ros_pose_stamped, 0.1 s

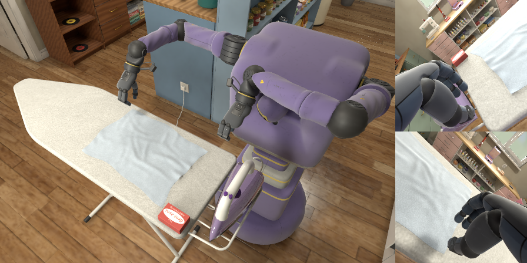R 407 -549 961, 0 0 -100, 100 -1 0, 27, tips 17 19 106, 26 61 106, 7 61 106. L 398 -97 1026, -1 0 -100, -100 1 1, 28, tips 17 -19 106, 26 -62 107, 7 -62 107. Camera 976 160 1713, -56 -37 -74, -55 83 0
right_pose: {position: {x: 0.4072, y: -0.5486, z: 0.9606}, orientation: {x: 0.712, y: 0.702, z: 0.000, w: 0.001}}
right_gripper: {position: 0.0270}
right_thumb: {thumb_x: 0.0169, thumb_y: 0.0188, thumb_z: 0.1055}
right_index: {index_x: 0.0263, index_y: 0.0615, index_z: 0.1064}
right_middle: {middle_x: 0.0072, middle_y: 0.0615, middle_z: 0.1064}
left_pose: {position: {x: 0.3985, y: -0.0966, z: 1.0262}, orientation: {x: 0.702, y: -0.712, z: -0.002, w: 0.001}}
left_gripper: {position: 0.0276}
left_thumb: {thumb_x: 0.0169, thumb_y: -0.0186, thumb_z: 0.1056}
left_index: {index_x: 0.0263, index_y: -0.0618, index_z: 0.1067}
left_middle: {middle_x: 0.0072, middle_y: -0.0618, middle_z: 0.1067}

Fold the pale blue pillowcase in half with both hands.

right_pose: {position: {x: 0.3942, y: -0.5795, z: 0.9627}, orientation: {x: 0.715, y: 0.699, z: -0.005, w: -0.001}}
right_gripper: {position: 0.0276}
right_thumb: {thumb_x: 0.0170, thumb_y: 0.0183, thumb_z: 0.1057}
right_index: {index_x: 0.0263, index_y: 0.0620, index_z: 0.1064}
right_middle: {middle_x: 0.0072, middle_y: 0.0620, middle_z: 0.1064}
left_pose: {position: {x: 0.4014, y: -0.1314, z: 0.9889}, orientation: {x: 0.701, y: -0.713, z: 0.000, w: 0.002}}
left_gripper: {position: 0.0275}
left_thumb: {thumb_x: 0.0171, thumb_y: -0.0188, thumb_z: 0.1059}
left_index: {index_x: 0.0263, index_y: -0.0620, index_z: 0.1067}
left_middle: {middle_x: 0.0072, middle_y: -0.0620, middle_z: 0.1068}
